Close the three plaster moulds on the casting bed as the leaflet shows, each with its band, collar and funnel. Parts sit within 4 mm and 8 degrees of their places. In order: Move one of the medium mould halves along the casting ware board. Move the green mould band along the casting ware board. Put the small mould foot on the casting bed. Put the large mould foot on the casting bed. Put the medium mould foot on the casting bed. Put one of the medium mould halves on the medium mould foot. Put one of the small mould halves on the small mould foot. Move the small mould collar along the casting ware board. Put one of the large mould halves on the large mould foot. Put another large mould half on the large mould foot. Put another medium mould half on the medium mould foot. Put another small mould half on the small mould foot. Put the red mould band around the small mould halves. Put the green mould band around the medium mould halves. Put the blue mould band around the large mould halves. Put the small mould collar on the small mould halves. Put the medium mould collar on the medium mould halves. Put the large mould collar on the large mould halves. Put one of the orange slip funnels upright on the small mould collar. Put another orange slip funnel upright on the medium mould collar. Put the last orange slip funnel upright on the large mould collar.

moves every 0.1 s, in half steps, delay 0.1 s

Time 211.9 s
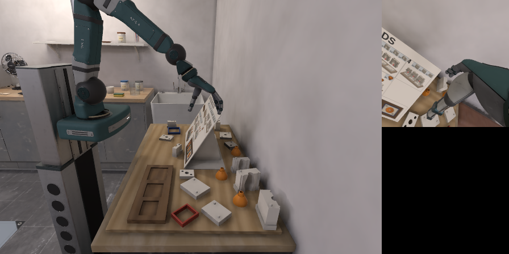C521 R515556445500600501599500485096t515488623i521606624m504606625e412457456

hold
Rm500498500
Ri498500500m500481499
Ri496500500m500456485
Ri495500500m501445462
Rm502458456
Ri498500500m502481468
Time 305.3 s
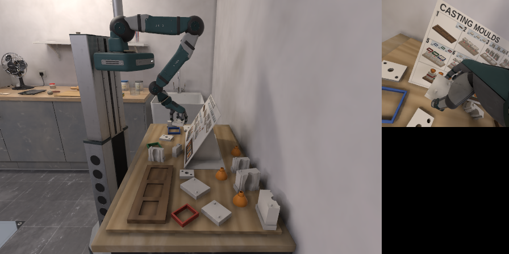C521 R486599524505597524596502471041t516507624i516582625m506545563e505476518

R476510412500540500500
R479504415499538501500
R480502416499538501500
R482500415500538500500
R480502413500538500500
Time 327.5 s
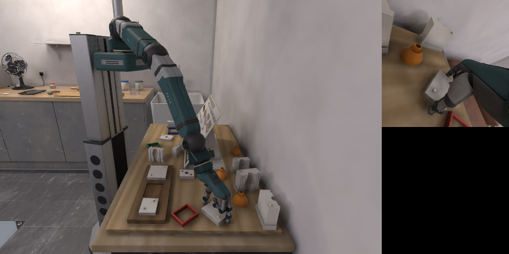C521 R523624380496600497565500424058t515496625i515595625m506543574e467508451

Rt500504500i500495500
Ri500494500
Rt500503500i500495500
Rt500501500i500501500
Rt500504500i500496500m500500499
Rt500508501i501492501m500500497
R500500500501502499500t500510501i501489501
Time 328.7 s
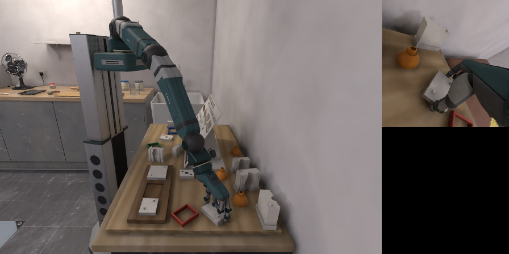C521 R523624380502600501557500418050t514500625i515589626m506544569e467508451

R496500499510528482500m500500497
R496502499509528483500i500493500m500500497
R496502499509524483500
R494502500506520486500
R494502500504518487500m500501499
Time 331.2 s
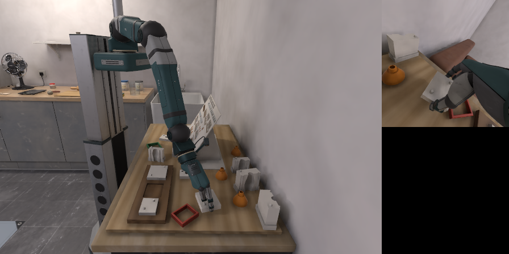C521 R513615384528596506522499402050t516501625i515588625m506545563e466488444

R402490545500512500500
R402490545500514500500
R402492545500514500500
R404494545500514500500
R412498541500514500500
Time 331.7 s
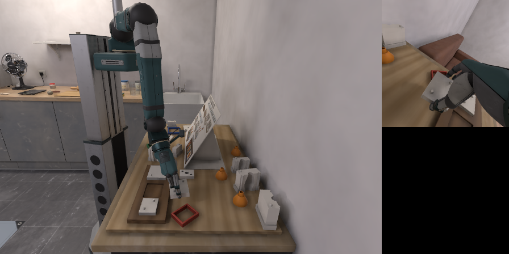C521 R488612396529596502511498401050t516501625i515588625m506545563e458477439

R419504537500514500500
R433512528500512500500
R449518522500508500500
R469524514500506500500
R483526508
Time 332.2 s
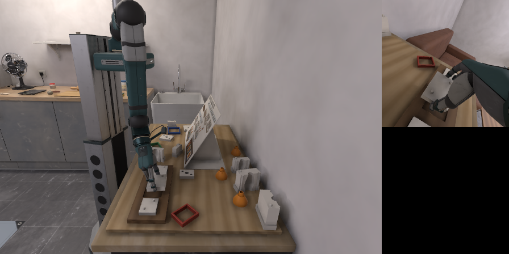C521 R469613404530595498500498400050t516501625i515588625m506545563e450477436

R491520503
R497512500
R499506499
R500502500500500500500
hold
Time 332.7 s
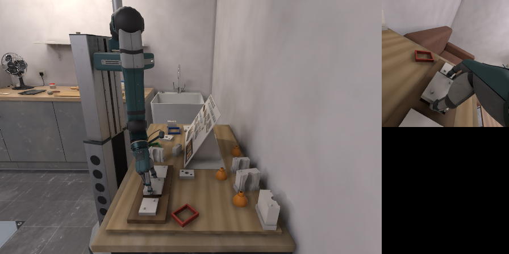C521 R467618405530596497498498400050t516501625i515588625m506545563e448481435

R500500500
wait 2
R499502501
R496506501t500526499
R497508500
R499508501
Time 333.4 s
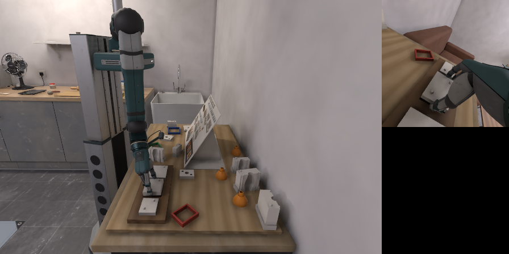C521 R466619406529596497498498400050t516501625i515588625m506545563e448482435

R500506500
R500504500
hold
R500502500
hold
hold
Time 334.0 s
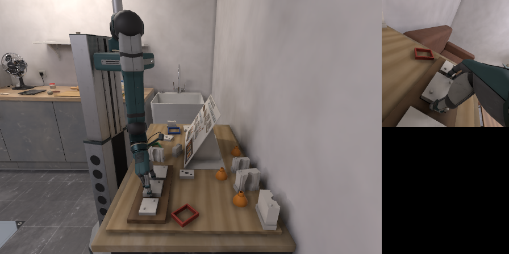C521 R466620406529596497498498400050t516501625i515588625m506545563e448484435

R500498500
R500494500
hold
hold
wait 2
R503500500
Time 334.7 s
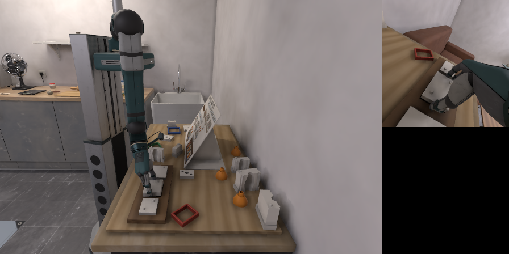C521 R466620406529596497498498400050t515501625i515588625m506545563e448483435

R503504500
hold
R500502500
hold
hold
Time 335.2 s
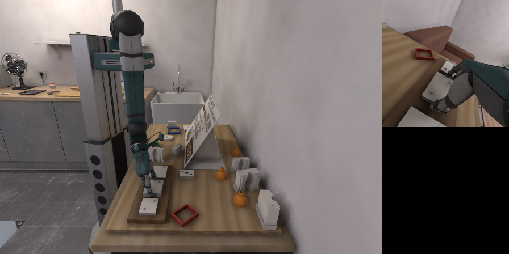C521 R467620405529596497498498400050t515501625i515588625m506545563e448484435

R500496500
R500494500
R500494500
hold
hold
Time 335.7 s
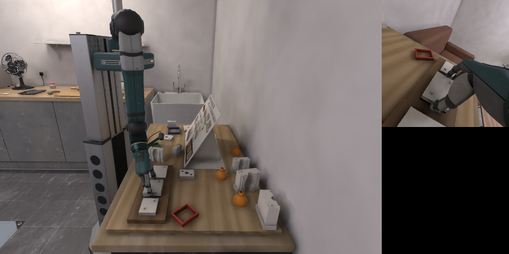C521 R467620405529596497498498400050t515501625i515588625m506545563e448483435

hold
R499500501
R499502501
R499504501
R500506500
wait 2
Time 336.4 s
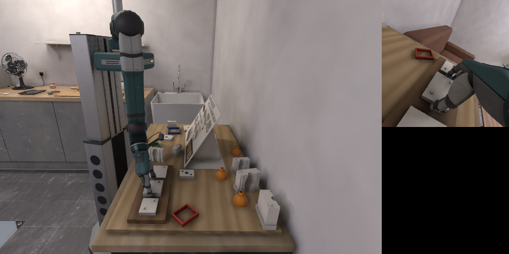C521 R466621406529596497498498400050t515501625i515588625m506545563e448484435

hold
Rt501513501i501487500
R500500500500502500500t499500500i500500501
Rt500498500i500502500
R500500500500500500500t500496500i500504500
hold
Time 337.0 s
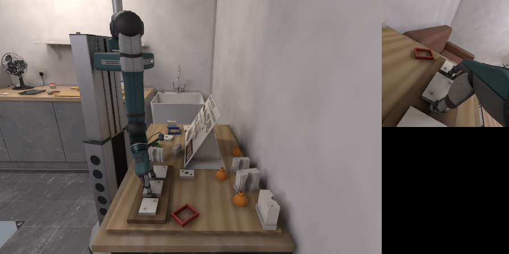C521 R466621406530595497498498400052t515500625i515590626m506545563e448484435

hold
Rt500502500i500503500m500499504
R500498500t500502500m500499507
R500496500m500498507
Rm500500506
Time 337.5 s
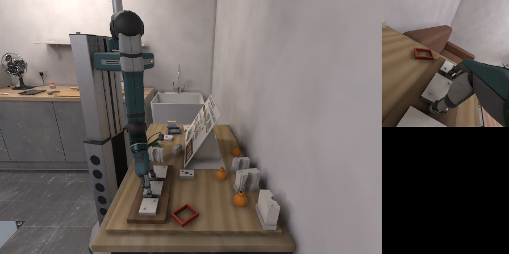C521 R466620406530595497498498400055t515498625i515595626m506543568e448484435

R500498500
R500498500
hold
Rm500500501
hold
Rt500504500i500496500m500500502
R500502500
Rt500501500i500496500
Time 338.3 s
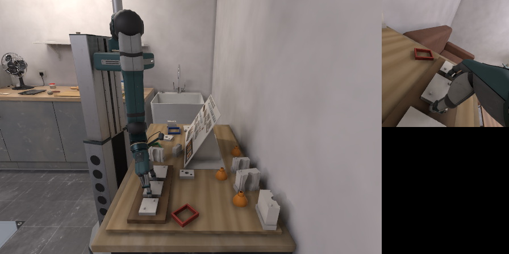C521 R466620406530595497498498400055t515499625i515594626m506543573e448483435

R501504499t500498500i500496500
Ri500496500
Ri500496500
Rt500503500i500498500
Rt500508501i500495501m500500498
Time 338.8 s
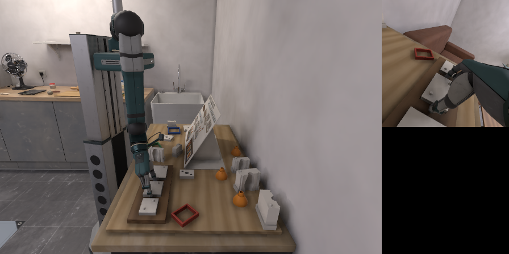C521 R466621405530595497498498400053t515498624i515589625m506543575e448484435

Rt500512501i500491500m500500497
Ri500490500m500500497
Rm500500497
R499500501i501490500m500500497
Rm500500497
R497502500m500500497
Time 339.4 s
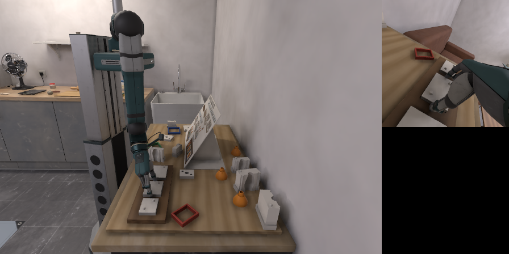C521 R466621406530595497498498400051t516500625i515588626m506544570e448484435

hold
Ri500490500m500500497
hold
Rm500500497
hold
Rt500505500i500495500m500500499
R499500501t500499500i501500500m500500501
Rt500498500i500502500
Rt500497500i500503500
Rm500500501
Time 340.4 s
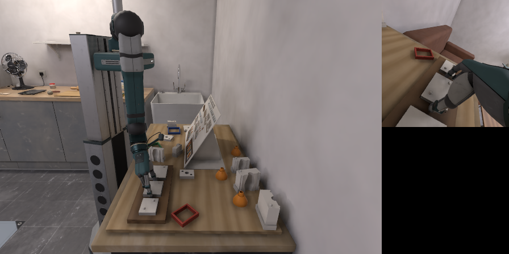C521 R466621406530596497498498400055t516497624i516591625m506544565e448484435

hold
Rt500502500i500504500m500500503
R499498499t499502500i499504500m500500505
Rm500500506
R500496500t499500500m500500505
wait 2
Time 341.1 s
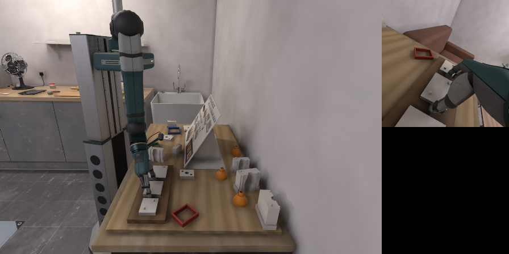C521 R466620406529596497498498400056t515498624i515596625m506543572e448484435

Rm500500501
hold
Rm500500501
R500490500
R500476500
R500466503
R500466511499496501500
R500470520497490506500
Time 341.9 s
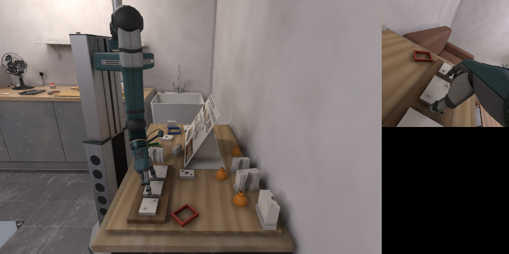C521 R466616406530596497498498400056t515498624i515596625m506543574e448479435

R501478530494484511500
R499486540494478514500
R499490548491474517500
R500490555490470518500
R500492558490470518500
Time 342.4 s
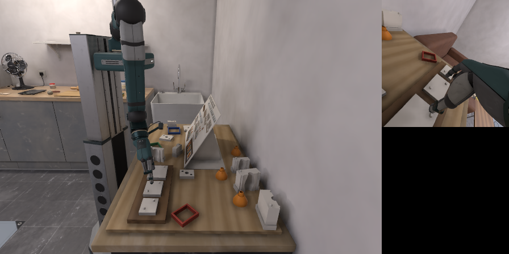C521 R465611414520598496514493401056t515498624i515596625m506543574e450474436

R500492558490470518500
R499492557490470518500
R499492557490468518500
R499492557490468518500
R499494557490470518500
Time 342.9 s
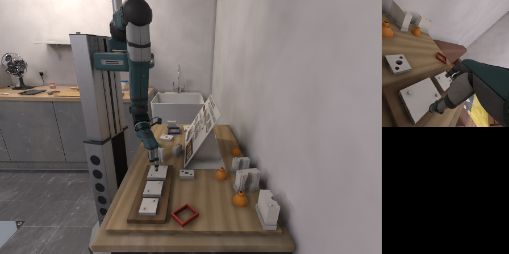C521 R464608429505599490542488410056t515498624i515596625m506543574e456474438

R499494557488470517500
R500494555488468517500
R499492554488468517500
R498492552488470517500
R498494552487470515500
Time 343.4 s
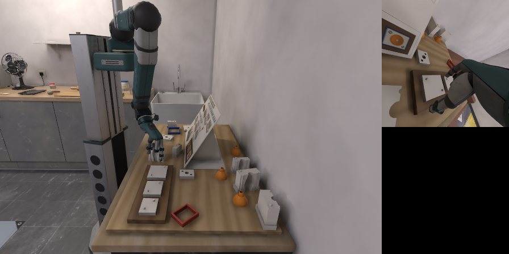C521 R463606443493597479568489427056t515498624i515596625m506543574e462476442

R498496552488468514500
R499494554488468514500
R498494552488468514500
R496496551487468515500
R495498547487470512500
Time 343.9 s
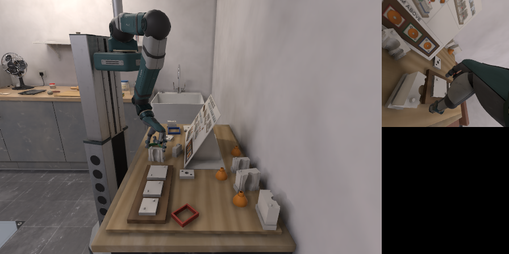C521 R462604456488593465587493451056t515498624i515596625m506543574e470482447

R496498542488472511500
R498500535490474510500
R498500530491478508500
R498502524494484506500
R498506518496488504500
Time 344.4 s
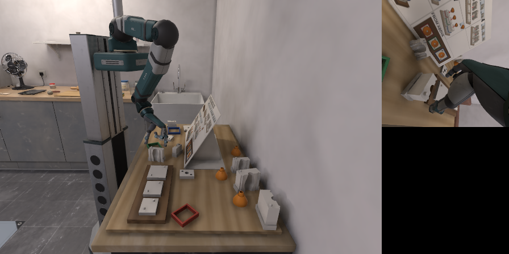C521 R461604466489588453597498474056t515498624i515596625m506543574e477488453

R498508513497492503500
R498510507499496501500
R500508503499498501500
hold
hold
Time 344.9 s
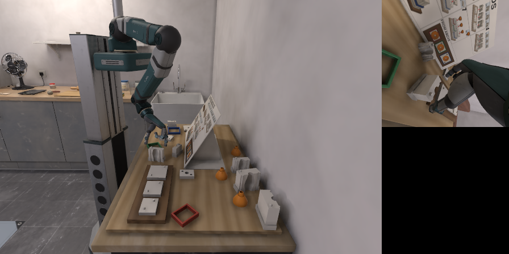C521 R461605469490586450598500481056t515498624i515596625m506543574e479492455

R501500501500500500500
hold
R500508500
R499524499
R500532497
R501528499
R500520500
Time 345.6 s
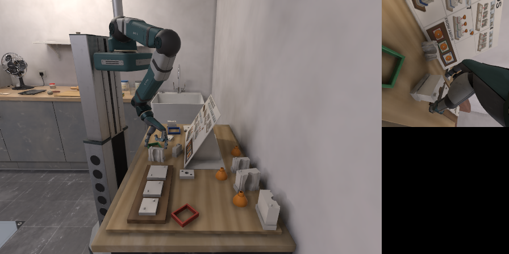C521 R461610469490586450598500481056t515498624i515596625m506543574e478495456

R500514500
R500510500
hold
hold
hold
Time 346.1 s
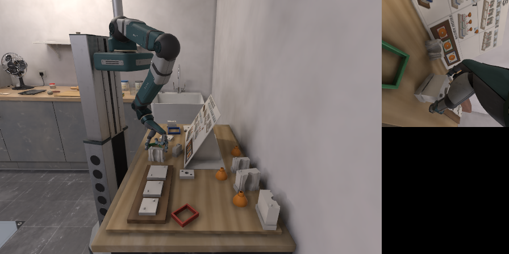C521 R461613469490586450598500481056t515498624i515596625m506543574e478498456

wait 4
R501502501t500505500i500495500
R500504503
hold
Rt500504500i500496500
Rt500504500i500495500
Rt500504500
Rt500504500i500501500
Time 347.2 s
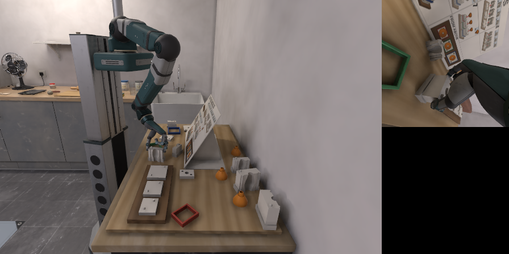C521 R461614469490586450598500481045t515505625i515588625m506543574e478499457

Rt500501500i500498500
Rt500505500i500493500m500500499
Rt500509500i501488500m500500497
Ri501490500
R501500499504506499500m500500497
R500498497511512497500t500507500i500493500m500500497
R500498497517518495500i500494500m500500497
R501498496521524493500t501506500i500495500m500500497
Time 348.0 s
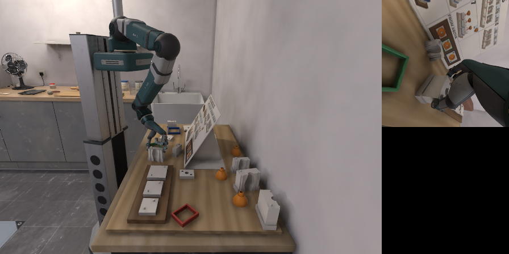C521 R461614469489588453597500477044t515506624i516587625m506543570e478498456

R500498494523528492500t501505500m500500497
R500498494523528492500m500501498
R499498496521530490500i500495500
R499498496520530489500
R499498496520530489500m500500501
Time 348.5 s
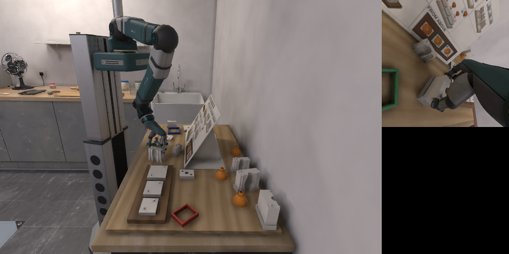C521 R461614468487596474589500454044t515506624i515587625m506544566e476491453

R499500496517530489500t500504500
R499500496516532488500
R499498496516532488500
R497498497514532486500t501504500i500496500m500500501
R497500497513532485500
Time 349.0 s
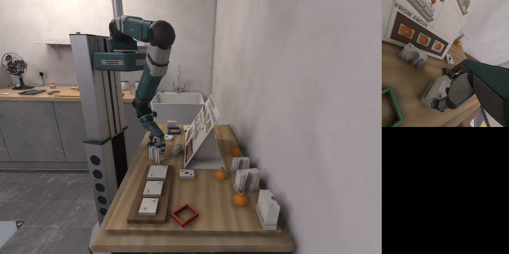C521 R461614468494600493572500431045t515506624i515587625m506544567e473488450

R496500499513532485500
R497500497512532483500
R496500499512532483500
R496500499510532482500
R496500499507530482500
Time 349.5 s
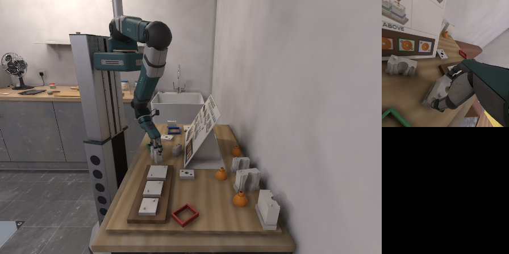C521 R461614468508600505549500413045t515506624i515587625m506544568e470490447

R496500499507528482500
R496500499506524483500
R494502500506520486500
R496502501503516489500
R497500500503512492500
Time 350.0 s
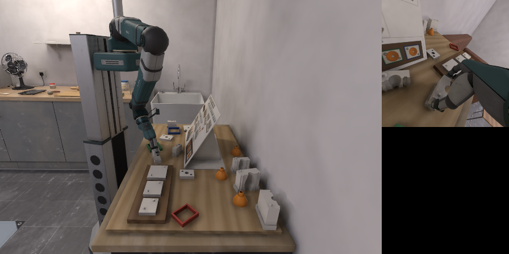C521 R461614468525597507527500404045t515506624i515587625m506544568e467494446

R497500500502508493500
R499500501501506496500
hold
R500500500
hold
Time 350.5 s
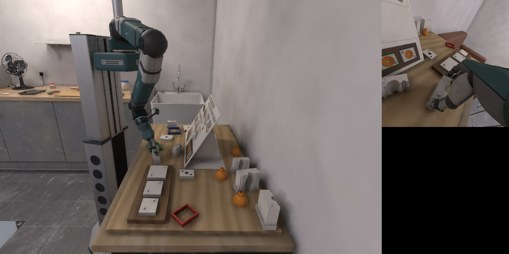C521 R460614468530595506520500402045t515506624i515587625m506544568e466496446

hold
Rt500510500i500491500
Rt501517499i501483499m500500499
Rt501523498i502478498m500500498
Rm500500497
Rt501524498i502477498m500500497
R500498500m500500497
R500484500m500501498
R501470496
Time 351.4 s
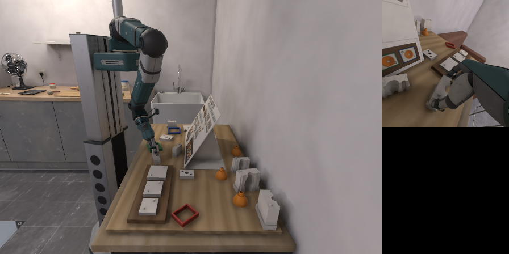C521 R460613468530595507520500402043t515507624i515586625m506544564e466496446

R503458486500504500500
R505452470499506499500
R509456449499510499500
R514466428500512500500
R516478413500512500500
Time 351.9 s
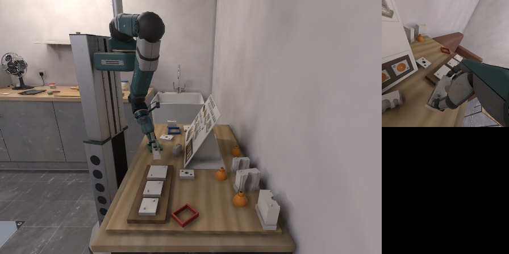C521 R462603460531595505515500401043t515507624i515586625m506545563e464483443

R516486401500512500500
R516490396500512500500
R518492394500512500500
R516496396500510500500
R515498397500508500500
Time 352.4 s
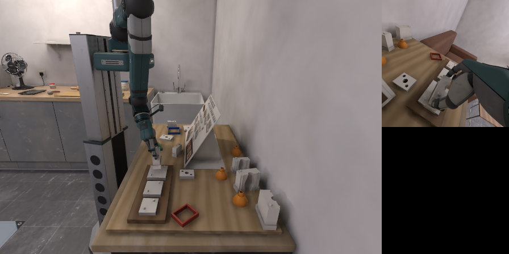C521 R467600434532595502504500400043t515507624i515586625m506545563e456467439

R513498404500508500500
R513498413499506499500
R510500427499504499500
R508504442500504500500
R504510460
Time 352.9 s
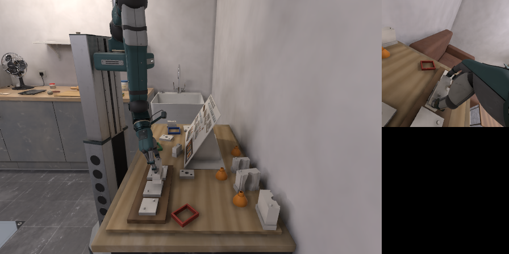C521 R470600411532595500498500400043t515507624i515586625m506545563e452463438

R502516476
R500514489t503523498
R499510496
R497506500
R499502499499500499500
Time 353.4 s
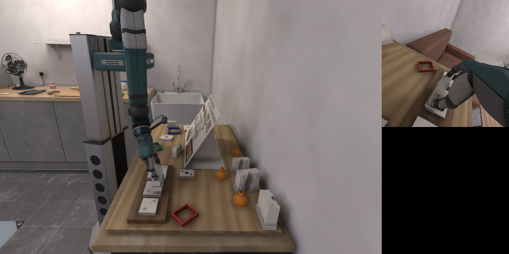C521 R471604406532595500498501400043t516507624i515586625m506545563e451466437

R500500500
hold
R500500500500500500500
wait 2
R497500500
R494504500
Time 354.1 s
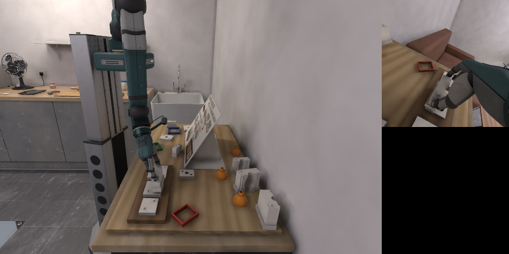C521 R471604406532595499497500400043t516507624i515586625m506545563e451467437

R496508501
R499508501500500500500
R500510500
R501510499
Rt500524498
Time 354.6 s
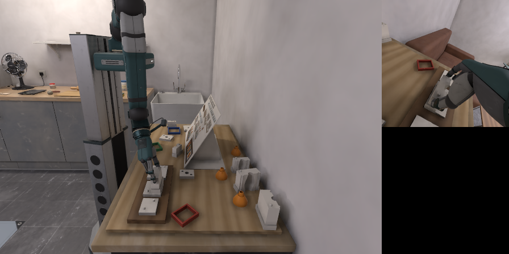C521 R470606406532595499497500400043t516507624i515586625m506545563e450469436

hold
hold
R501502501t500512500i500488500
Rt501500500i500499500
Rt500498500i500502500
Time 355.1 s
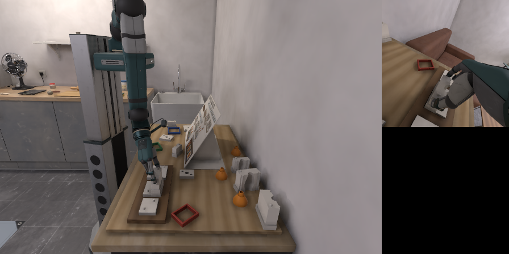C521 R470607406532595499497500400045t516506624i515587625m506545563e450470436

Rt500496500i500504500
Rt500494500i500506500m500499503
R500500500t499495500i500506500m500499506
Ri500503500m500498508
Rt499499500m500499507
R500492500i500499500m500500505
